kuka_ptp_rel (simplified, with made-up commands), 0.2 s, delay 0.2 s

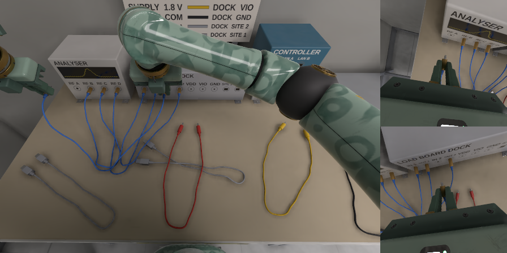R joints 86 -3 -74 83 96 -126 120, 527 74 136, 39 -1 -92, 1 -100 1, 11. L joints 92 74 -81 106 102 -88 60, 527 409 136, 39 1 -92, 1 -100 0, 11. Torso joints 305. Base. Head 0 54. Camera 153 0 471, 59 0 -80, 0 -100 0

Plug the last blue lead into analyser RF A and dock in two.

R: PTP_REL {A1 -1.48, A2 -1.41, A3 -0.32, A4 -5.96, A5 -4.85, A6 6.05, A7 -6.01}
R: GRIP(0.5)
L: PTP_REL {A1 -2.30, A2 -3.50, A3 -0.27, A4 -5.06, A5 -2.40, A6 3.31, A7 -2.21}
L: GRIP(0.5)
